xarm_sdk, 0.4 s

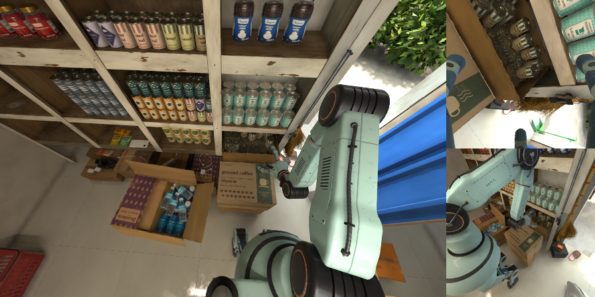R 430 -33 351, 82 12 -56, 41 -81 42, 142, tips 0 -79 147, 69 40 147, -69 40 147. Base. Camera 40 213 1079, 52 2 -85, 4 -100 0
arm.set_servo_cartesian([429.9, -32.7, 350.6, 143.5, -45.6, 54.4])
arm.set_gripper_position(850)
arm.move_thumb(0.0, -79.3, 146.7)
arm.move_index(69.1, 39.6, 146.9)
arm.move_middle(-68.6, 39.7, 147.1)
base.move(0.0, 0.0, 0.0)

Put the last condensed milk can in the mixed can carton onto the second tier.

arm.set_servo_cartesian([413.5, -45.8, 337.2, 144.3, -45.3, 54.7])
arm.move_thumb(0.0, -82.1, 146.7)
arm.move_index(70.1, 41.1, 147.0)
arm.move_middle(-70.8, 40.3, 147.1)
base.move(0.2, -0.1, 0.0)
